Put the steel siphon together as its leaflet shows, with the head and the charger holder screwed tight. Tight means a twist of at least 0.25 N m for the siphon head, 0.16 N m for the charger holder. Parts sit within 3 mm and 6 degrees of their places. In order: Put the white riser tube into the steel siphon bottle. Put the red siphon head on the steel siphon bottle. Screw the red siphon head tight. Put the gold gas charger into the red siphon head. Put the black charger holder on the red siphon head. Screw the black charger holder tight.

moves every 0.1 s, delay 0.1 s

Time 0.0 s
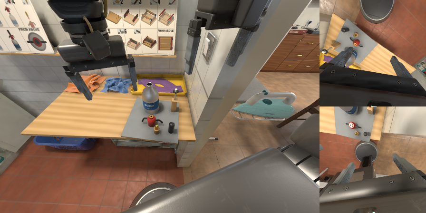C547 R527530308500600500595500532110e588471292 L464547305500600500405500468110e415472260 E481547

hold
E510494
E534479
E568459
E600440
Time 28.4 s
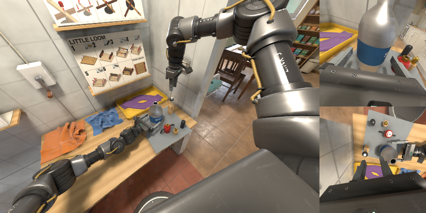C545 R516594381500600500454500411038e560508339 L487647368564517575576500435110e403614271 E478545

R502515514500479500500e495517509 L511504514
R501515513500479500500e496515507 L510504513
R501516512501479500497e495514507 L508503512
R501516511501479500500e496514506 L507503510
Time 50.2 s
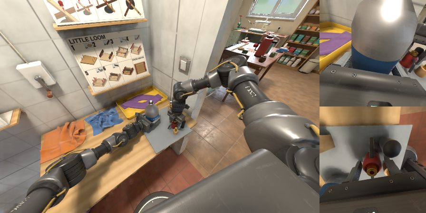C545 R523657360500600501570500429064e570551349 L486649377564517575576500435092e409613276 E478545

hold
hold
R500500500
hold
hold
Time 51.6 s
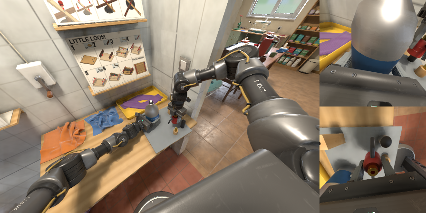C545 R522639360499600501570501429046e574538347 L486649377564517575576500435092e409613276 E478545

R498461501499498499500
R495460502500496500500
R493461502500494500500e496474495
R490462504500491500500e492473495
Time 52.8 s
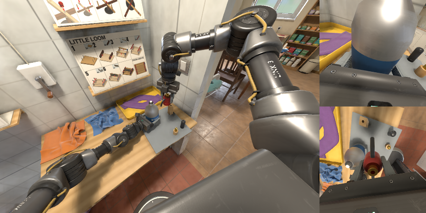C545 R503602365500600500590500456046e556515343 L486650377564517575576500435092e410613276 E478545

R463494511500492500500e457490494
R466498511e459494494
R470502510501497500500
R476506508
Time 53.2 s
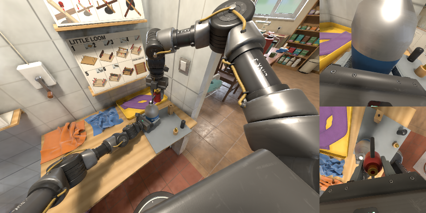C545 R490601370500600500593500464046e541513341 L486650377564517575576500435092e410613276 E478545

R481508506
R487508503
R492508502
hold
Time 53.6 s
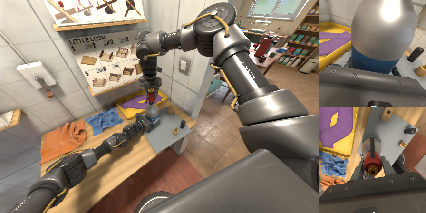C545 R483604372500600500594500465046e534516341 L486650376564517575576500435092e410613275 E478545

hold
R500500500
hold
hold
R500502500
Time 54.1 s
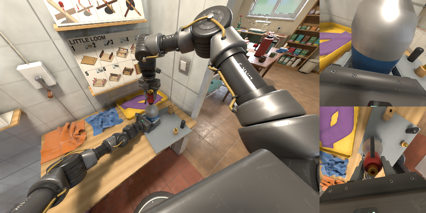C545 R482605372500600500594500465046e534517341 L486650377564517575576500435092e410613276 E478545

R500506500
R501509500
R501510500
R501509500
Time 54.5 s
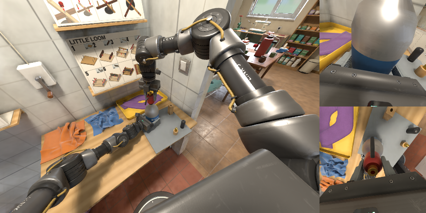C545 R482608372500600501594500465046e534518341 L486650376564517575576500435092e410613275 E478545

R500509500
R500507500
R500506500
R500504500
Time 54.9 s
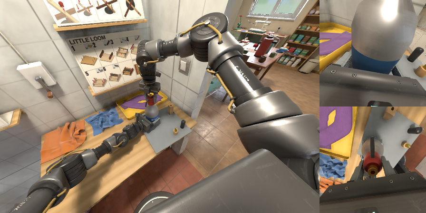C545 R482611372500600500594500465046e534520342 L486650376564517575576500435092e410613275 E478545

R500503500
R500502500
hold
hold
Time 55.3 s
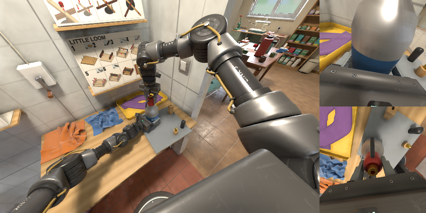C545 R482612372500600501594500465046e534521342 L486650376564517575576500435092e410613275 E478545

hold
R500500499
R500501499
R500502500
R500503501
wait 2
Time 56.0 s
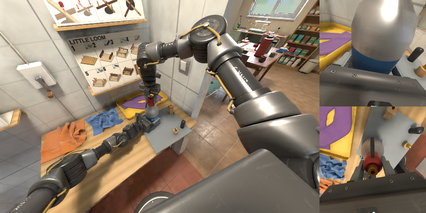C545 R482613372500600500594500465046e534522343 L486650376564517575576500435092e410613275 E478545

hold
R500500500
R500501500
R500502500
R500502500
hold
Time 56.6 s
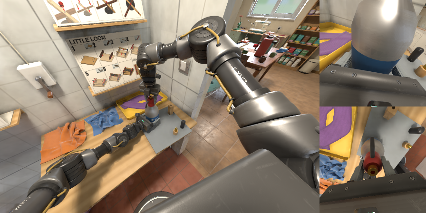C545 R482613372500600500594500465046e533522343 L486650376564517575576500435092e410613276 E478545

hold
R500502500
R500504500
R500505500
R500506500
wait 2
R500505500500500501506
R500503501500501501500
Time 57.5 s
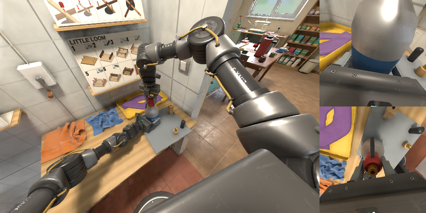C545 R482613372500600500594500465046e533522343 L486650377564517575576500435092e410613276 E478545

R500503501500508501500
R500503500500516501500
R500503500500521501500
R500503500500522501500
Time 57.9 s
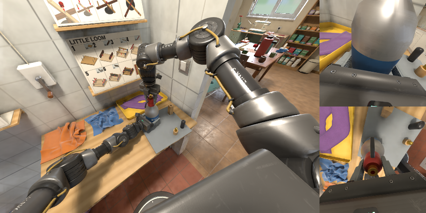C545 R482613372500600500587500450047e533523343 L486650377564517575576500435092e410613276 E478545

R500503500500523501500
R500503500500523501500
R500503500500523501500
R500503500500523501500
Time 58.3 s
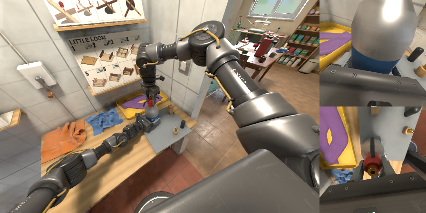C545 R482613372500600500571500430047e534524344 L486650377564517575576500435092e410613276 E478545

R500503500500523501500
R500503500500523501500
R500503500500523500500
R500503500500521500500e501503501
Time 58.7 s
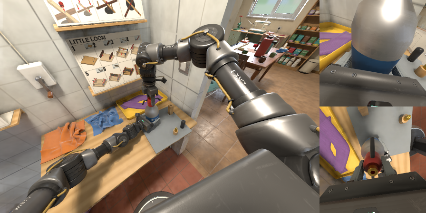C545 R482613372500600500544500410047e534527345 L486650377564517575576500435092e410613276 E478545

R500503500500514500500
hold
R500503500500502500500
hold
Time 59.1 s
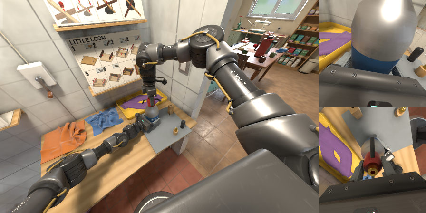C545 R482613372500600500533500406047e534527345 L486650377564517575576500435092e410613276 E478545

hold
R500503500501508500500
R500503500501517500500
R500503500500522500500e500500500
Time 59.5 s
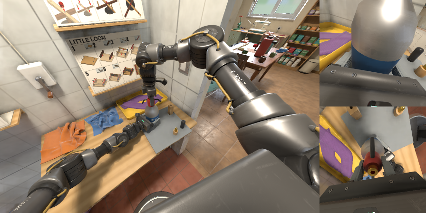C545 R482613372500600500523500403047e535527345 L486650377564517575576500435092e410613276 E478545

R500503500500523500500e499497499
R500503500501522500500
R500503500501522500500
R500503500500523500500
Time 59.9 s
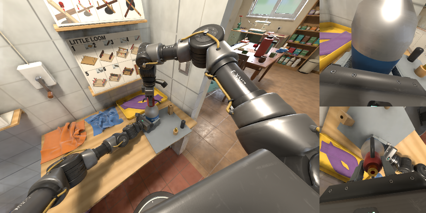C545 R482613372500600500495500400047e535527345 L486650377564517575576500435092e410613276 E478545

R500503500500523500500e500498499
R500503500501523500500
R500503500501522500500
R500503500500523500500
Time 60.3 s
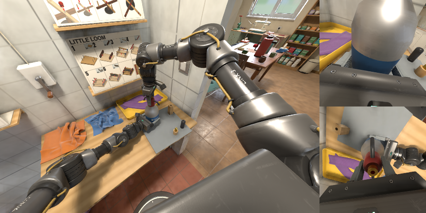C545 R482613372500600500466500406047e535526345 L486650377564517575576500435092e410613276 E478545

R500503500500523500500e500500500
R500503500500523500500
R500502500501521500500
R500502500500514500500
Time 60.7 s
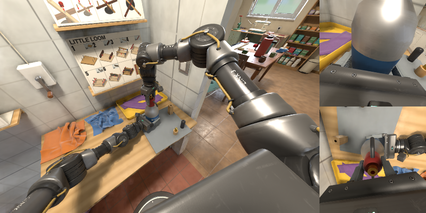C545 R482613372500600500443500418047e535526345 L486650377564517575576500435092e410613276 E478545

hold
hold
hold
R499502500500509500500e499500500
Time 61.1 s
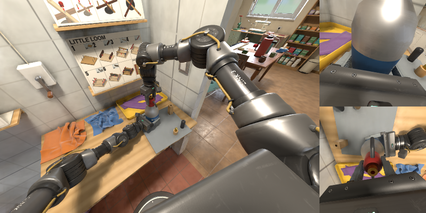C545 R482613372500600500436500423047e535527345 L486650377564517575576500435092e410613276 E478545

R499502500501517500500
R499502500501522500500e498497499
R500503500500522500500
R500503500500522500500
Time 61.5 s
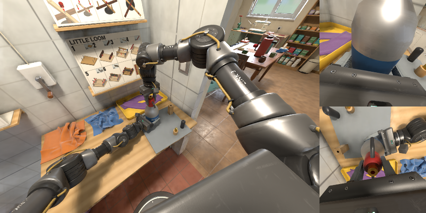C545 R482613372500600500419500441047e534526345 L486650377564517575576500435092e410613276 E478545

R499503500500523500500
R499503500500523500500
R500503500500523500500e498500500
R500503500500523500500e498497499
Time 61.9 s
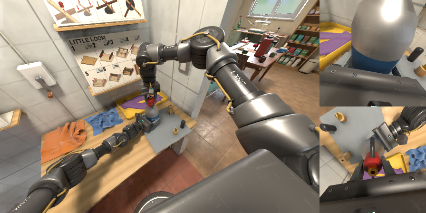C545 R482613372500600500406500467047e535527345 L486650377564517575576500435092e409613276 E478545

R500503500500522500500
R500503500500522500500
R500503500500522500500
R500503500500523500500e498498499
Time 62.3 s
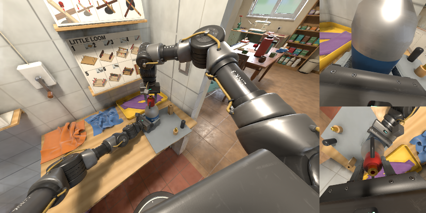C545 R482613372500600500400500495047e535527345 L486650377564517575576500435092e410613276 E478545

R500503499500522500500
R500503499500515500500
hold
hold
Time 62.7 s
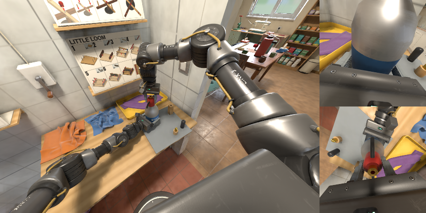C545 R482613372500600500401500515047e535526345 L486650377564517575576500435092e410613276 E478545

hold
R499503500500508500500
R499503500500516500500
R499503500500522500500e498501500
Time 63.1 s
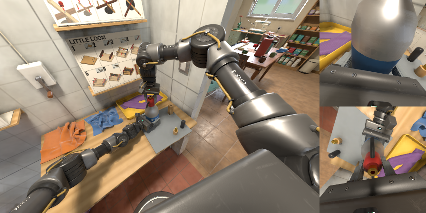C545 R482613372500600500403500525047e535527345 L486650377564517575576500435092e409613276 E478545

R499503500500523500500e497497499
R499503500500523500500
R499503500500522500500
R500502500500522500500
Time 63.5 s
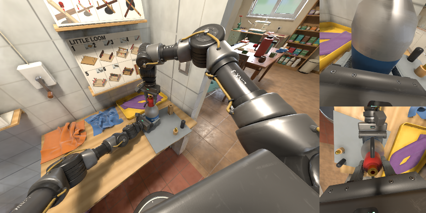C545 R482613372500600500415500552047e535527345 L486650377564517575576500435092e410613276 E478545

R500502500500522500500e499500500
R500502500500523500500e497497499
R499502500500523500500
R499502500500523500500
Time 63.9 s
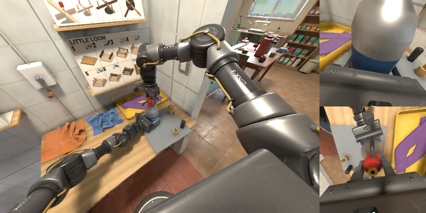C545 R482614372500600500431500572047e535526345 L486650377564517575576500435092e410613276 E478545

R500502500500523500500
R500502500500523500500e499501500
R499502500500521500500e498498499
R499502500500514500500
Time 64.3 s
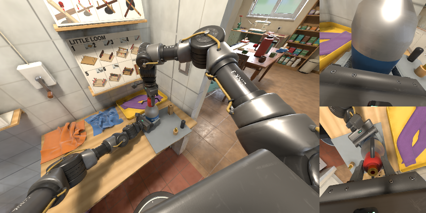C545 R482613372500600500458500591047e535526345 L486650377564517575576500435092e410613276 E478545

hold
hold
hold
R500502500500508500500
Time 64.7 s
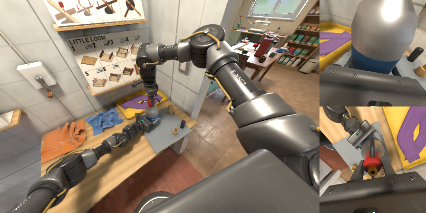C545 R482614372500600500463500593047e535526345 L486650377564517575576500435092e409613276 E478545

R500502500500517500500
R499502500500522500500e499504501
R499502500500522500500e498499499
R499502500500522500500e497496498
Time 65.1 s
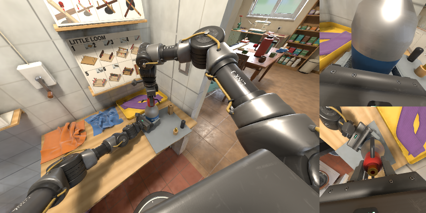C545 R482613372500600500486500599047e535527345 L486650377564517575576500435092e409613276 E478545

R499502500500523500500
R500502501500523500500
R500502501500523500500
R500502501500522500500e499499500
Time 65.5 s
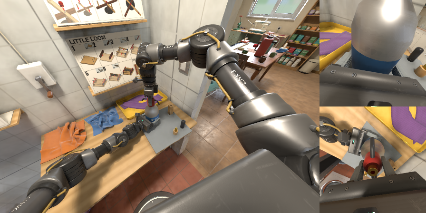C545 R482613372500600500515500599047e535527345 L486650377564517575576500435092e409613276 E478545

R499502501500523500500
R499502501500523500500e498498499
R499502501500523500500
R499502501500522500500
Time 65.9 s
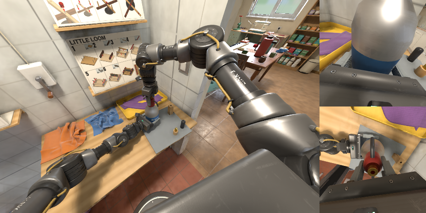C545 R482614372500600500540500592047e534527345 L486650377564517575576500435092e410613276 E478545

R499502500500521500500e499498499
R499502501500514501500
hold
hold
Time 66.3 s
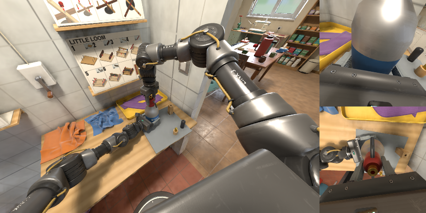C545 R482613372500600500560500580047e534526345 L486650377564517575576500435092e410613276 E478545

hold
R499502500500508500500
R499502500500517500500
R499502500500522501500
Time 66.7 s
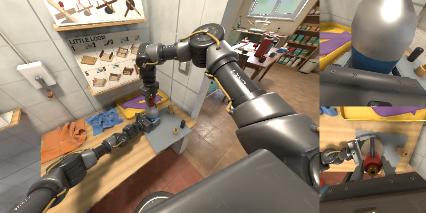C545 R482613372500600500565500576047e534526344 L486650377564517575576500435092e409613276 E478545

R499502501500522501500
R499502500500522501500
R499502500500522501500e500499500
R499502500500522501500
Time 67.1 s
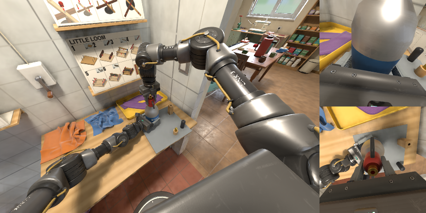C545 R482613372500600500586500551047e535528345 L486650376564517575576500435092e409613276 E478545

R499502500500522501500e499498500
R499502500500522501500
R500502500500521501500
R500502500500514501500
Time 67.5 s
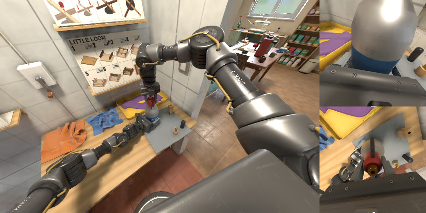C545 R482614372500600500597500525047e535528345 L486650377564517575576500435092e410613276 E478545

R500502500500507501500
hold
hold
R500501501500500500519
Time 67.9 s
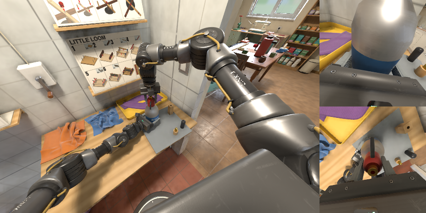C545 R482614372500600500598500519047e535528345 L486650376564517575576500435092e410613276 E478545

R500500501
hold
R500498500
R499494500500498501500
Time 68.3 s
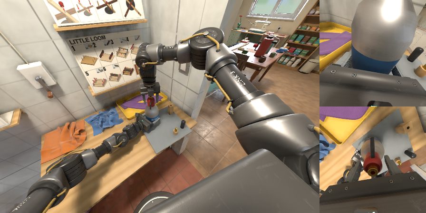C545 R482614372500600500598500519066e535528345 L486650376564517575576500435092e410613276 E478545

R499489501500495501500
R500483501500489500500
R500480501500483500500
R500481500500479500500
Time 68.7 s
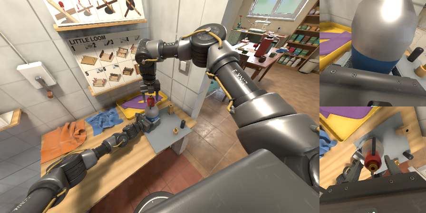C545 R482608372500600500595500532066e535524344 L486650376564517575576500435092e410613276 E478545

R500485500500476500500e497484494
R500491500500464500500e496485494
R499496500500451500500e495486494
R500500500500442500500e496488495
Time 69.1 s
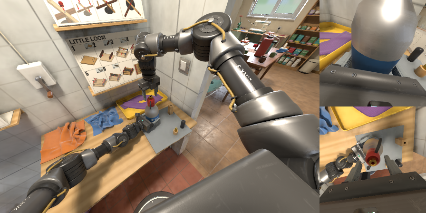C545 R482604372500600500571500570066e534518342 L486650376564517575576500435092e410613276 E478545

R501501500500440500500
R501501500500440500500
R500500500500440500500
R500500500500440500500e498497498
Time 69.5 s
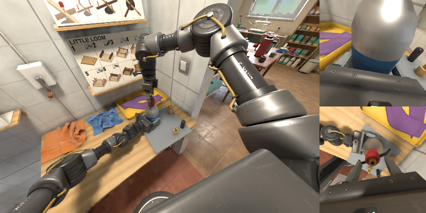C545 R482604372500600500510500600066e533515340 L486650376564517575576500435092e410613276 E478545

R500500500500440500500e500501500
R501500500500440500500e501503502
R500500500500439500500e501501501
R500500500500440500500
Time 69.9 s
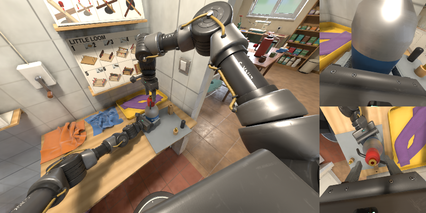C545 R482604372500600500428500569066e533515340 L486650376564517575576500435092e410613275 E478545

R500501500500440500500e500501500
R500501500500439500500
R500501500500440500500e502501500
R500500500500440500500e501500500
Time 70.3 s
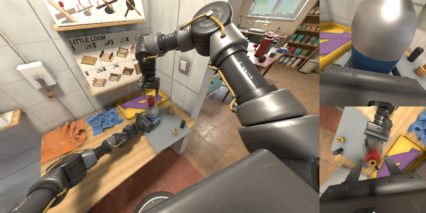C545 R482604372500600500400500497066e533514339 L486650376564517575576500435092e410613275 E478545

R500500500500440500500
R500500500500439500500e502500500
R500500500500439500500
R501500500500440500500e503502501
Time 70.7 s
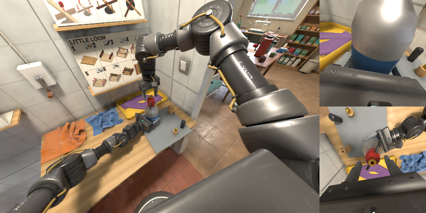C545 R482604372500600500432500427066e533514340 L486650376564517575576500435092e410613276 E478545

R500500501500440500500e502502501
R500500500500439500500
R499500501500439500500e500500500
R499499500500439500500e500501501
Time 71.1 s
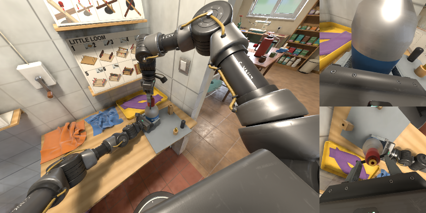C545 R482604372500600501495501400066e533514340 L486650376564517575576500435092e409613275 E478545

R500500500499440500500
R500500500500440500500e500500500
R500501500500442500500
R501504500500454500500
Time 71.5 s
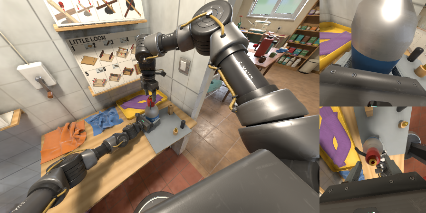C545 R482604372500600500575500433066e533514340 L486650376564517575576500435092e410613276 E478545

R501507501500468500500
R501513500500482500500
R500517500500489500500
R499518499
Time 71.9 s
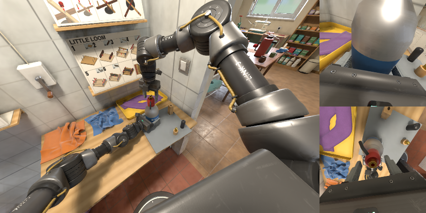C545 R482608372500600500592500461066e532515340 L486650376564517575576500435092e410613276 E478545

R499516500
R499511500
R500507500
R500503500
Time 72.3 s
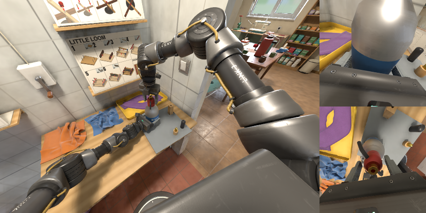C545 R482613372500600500592500462066e531518341 L486650376564517575576500435092e410613276 E478545

hold
hold
R500500501500500500497
hold
hold
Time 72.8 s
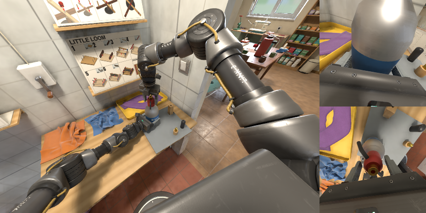C545 R482613372500600500592500462065e531518341 L486650376564517575576500435092e410613276 E478545

R500500500500500500497
hold
R500500500500500500497
hold
